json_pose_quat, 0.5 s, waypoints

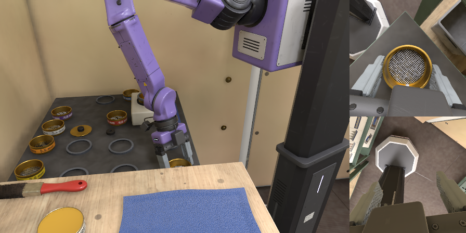R 290 -80 1126, 0 0 -100, 34 -94 0, 94. L 24 415 810, -35 -8 -93, -24 97 0, 77. Base. Camera -528 729 1339, 76 -42 -49, -48 -88 -1
{"right": {"position": [0.290, -0.080, 1.126], "rotation": [0.001, -0.985, -0.172, 0.001], "gripper": 0.094}, "left": {"position": [0.024, 0.415, 0.810], "rotation": [0.181, 0.122, -0.976, 0.020], "gripper": 0.077}, "base": [0.000, 0.000, 0.000]}

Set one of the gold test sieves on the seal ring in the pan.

{"left": {"position": [0.056, 0.406, 0.835], "rotation": [0.236, 0.056, -0.970, 0.014], "gripper": 0.066}, "base": [0.000, 0.000, -0.001]}
